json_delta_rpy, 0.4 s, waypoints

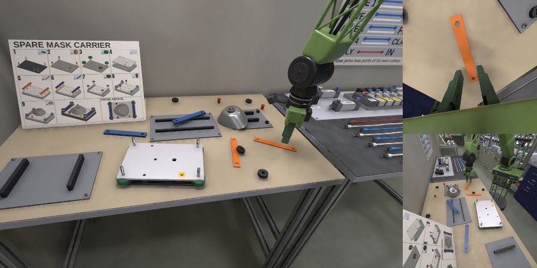R 619 -201 32, 0 0 -100, 31 -95 0, 30. Base. Camera 500 435 446, 49 -65 -58, -77 -64 6

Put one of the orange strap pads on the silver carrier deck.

{"arm": {"position": {"x": 0.7, "y": 0.1, "z": -32.5}, "rotation": {"roll": 0.0, "pitch": -0.1, "yaw": 0.0}}, "base": {"forward": 0.1, "left": 0.0, "turn_left": 0.0}}
